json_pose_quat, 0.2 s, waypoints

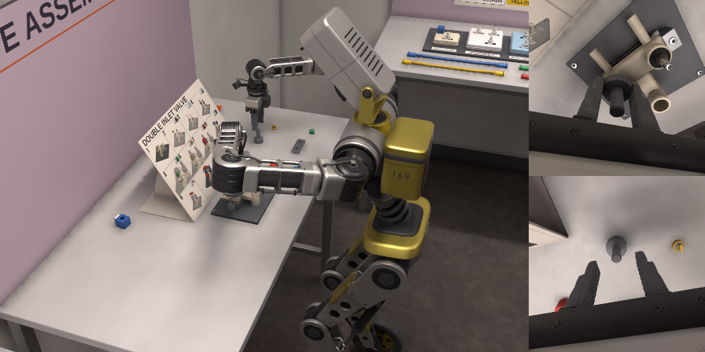R 494 -290 77, 0 0 -100, 1 -100 0, 48. L 423 97 71, 0 0 -100, -78 -63 0, 33. Base. Camera -211 1453 1190, 30 -76 -58, -94 -35 -2
{"right": {"position": [0.494, -0.290, 0.077], "rotation": [0.000, -1.000, -0.005, -0.001], "gripper": 0.048}, "left": {"position": [0.423, 0.097, 0.071], "rotation": [0.001, 0.902, -0.431, 0.001], "gripper": 0.033}, "base": [0.000, 0.000, 0.000]}

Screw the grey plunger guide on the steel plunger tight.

{"left": {"rotation": [0.001, 0.903, -0.430, 0.000], "gripper": 0.048}}
